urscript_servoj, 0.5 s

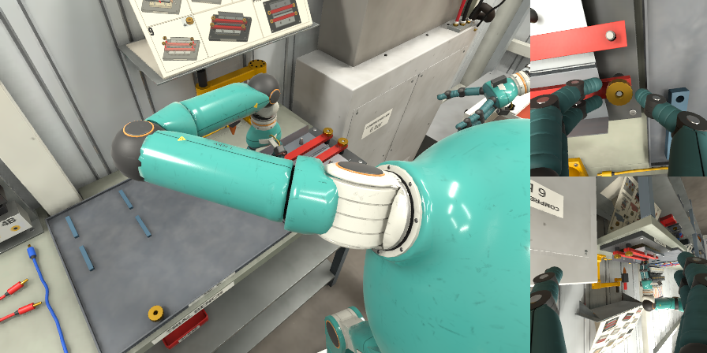R joints 13 58 27 119 110 -80 -138, 398 -284 151, 26 79 -56, -95 31 0, 126, tips 0 -75 146, 12 74 147, -12 74 147. L joints 84 82 -64 123 -92 83 162, 420 261 71, 0 0 -100, -19 98 0, 37, tips 0 28 145, 12 -27 146, -12 -26 146. Torso joints 415. Base. Camera -146 431 683, 64 -20 -74, -29 -96 0
servoj([0.2295, 1.0171, 0.4665, 2.0803, 1.9217, -1.3985, -2.4074]) # right
rq_move(0) # right
set_thumb([0.000, -0.075, 0.146]) # right
set_index([0.012, 0.074, 0.147]) # right
set_middle([-0.012, 0.074, 0.147]) # right
servoj([1.4608, 1.4303, -1.1124, 2.1471, -1.5984, 1.4448, 2.8322]) # left
rq_move(180) # left
set_thumb([0.000, 0.028, 0.145]) # left
set_index([0.012, -0.027, 0.146]) # left
set_middle([-0.012, -0.026, 0.146]) # left
set_torso([0.415])
set_base([0.000, 0.000, 0.0000])

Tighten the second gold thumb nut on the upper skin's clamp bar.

servoj([1.4559, 1.4363, -1.1117, 2.1534, -1.5997, 1.4411, 2.8338]) # left
rq_move(198) # left
set_thumb([0.000, 0.023, 0.145]) # left
set_index([0.012, -0.023, 0.146]) # left
set_middle([-0.012, -0.022, 0.146]) # left
